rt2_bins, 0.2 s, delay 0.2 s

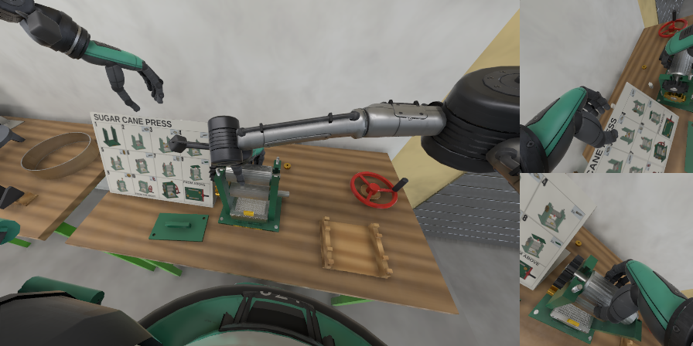R 397 114 200, 0 -5 -100, 100 4 0, 49, tips 15 12 125, 21 76 125, 5 76 126, -13 76 122, -28 72 109. L 463 375 350, 0 -1 -100, -81 59 0, 42, tips 15 -19 125, 21 -76 125, 4 -75 125, -12 -76 122, -27 -78 109. Base. Head 10 48. Camera 96 14 573, 63 12 -77, 17 -98 -1

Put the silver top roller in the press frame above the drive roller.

0 128 128 124 128 128 128 164 128 128 128 128 128 128 128 128 128 128 128 128 128 128 128 128 128 128 128 128 128 143 128 128 128 128 128 128 128 128 128 128 128 128 128 128 128 128 128 128 128 128
